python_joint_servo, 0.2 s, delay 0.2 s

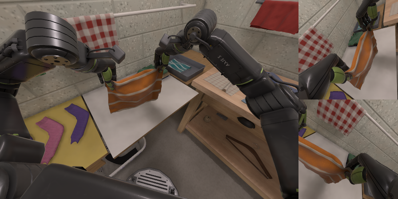R joints 86 15 -59 90 -111 81 -155, 517 55 287, 4 9 -99, 70 71 10, 0, tips 17 44 122, 22 58 126, 5 58 125, -12 52 122, -27 54 109. L joints 97 60 -59 138 80 -107 77, 367 218 288, 4 1 -100, -99 -10 -4, 0, tips 12 -38 126, 17 -52 126, 4 -50 126, -12 -47 122, -28 -49 109. Torso joints 396. Base. Head 12 48. Camera 100 18 543, 65 14 -74, 21 -98 0
right.servo_j([1.505, 0.264, -1.022, 1.574, -1.939, 1.411, -2.712])
right.gripper.move(0.000)
right.move_thumb(0.017, 0.044, 0.122)
right.move_index(0.022, 0.058, 0.126)
right.move_middle(0.005, 0.058, 0.125)
right.move_ring(-0.012, 0.052, 0.122)
right.move_little(-0.027, 0.054, 0.109)
left.servo_j([1.693, 1.050, -1.030, 2.408, 1.398, -1.861, 1.336])
left.gripper.move(0.000)
left.move_thumb(0.012, -0.038, 0.126)
left.move_index(0.017, -0.052, 0.126)
left.move_middle(0.004, -0.050, 0.126)
left.move_ring(-0.012, -0.047, 0.122)
left.move_little(-0.028, -0.049, 0.109)
torso.move(0.396)
base.move(0.000, 0.000, 0.000)
head.move(0.210, 0.837)

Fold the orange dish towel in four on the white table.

right.servo_j([1.486, 0.270, -1.028, 1.587, -1.953, 1.399, -2.709])
right.move_thumb(0.018, 0.060, 0.115)
right.move_index(0.020, 0.045, 0.121)
right.move_middle(0.004, 0.052, 0.123)
right.move_little(-0.027, 0.055, 0.109)
left.servo_j([1.672, 1.060, -1.039, 2.423, 1.376, -1.846, 1.341])
left.move_thumb(0.018, -0.067, 0.113)
left.move_index(0.020, -0.035, 0.119)
left.move_middle(0.005, -0.041, 0.121)
torso.move(0.430)
